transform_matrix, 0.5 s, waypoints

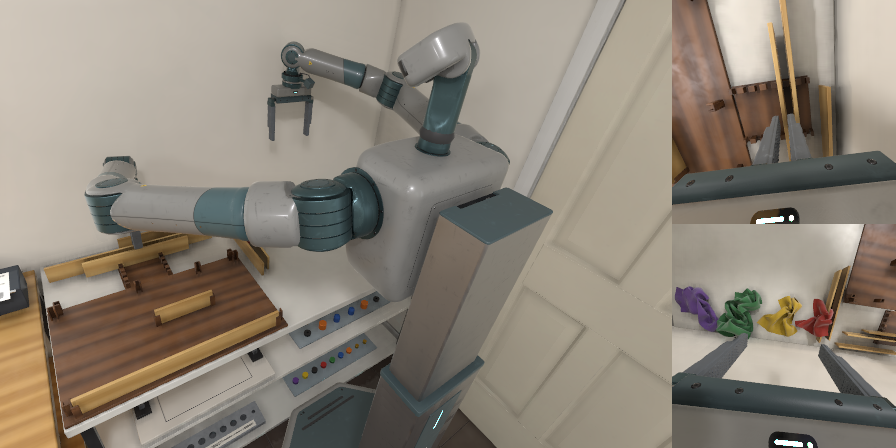R 718 -80 371, 0 0 -100, 0 100 0, 128. L 722 458 76, -1 0 -100, 100 0 -1, 14. Base. Camera -352 576 855, 63 -55 -56, -59 -80 12
right matrix: -1.000 0.000 -0.002 0.718 0.000 1.000 -0.003 -0.080 0.002 -0.003 -1.000 0.371; gripper: 0.128
left matrix: -0.002 1.000 -0.007 0.722 1.000 0.002 0.000 0.458 0.000 -0.007 -1.000 0.076; gripper: 0.014
base: 0.000 0.000 0.000

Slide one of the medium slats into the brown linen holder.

right matrix: -1.000 0.000 -0.001 0.718 0.000 1.000 -0.002 -0.080 0.001 -0.002 -1.000 0.371
left matrix: -0.002 1.000 0.001 0.723 1.000 0.002 -0.001 0.459 -0.001 0.001 -1.000 0.039; gripper: 0.024
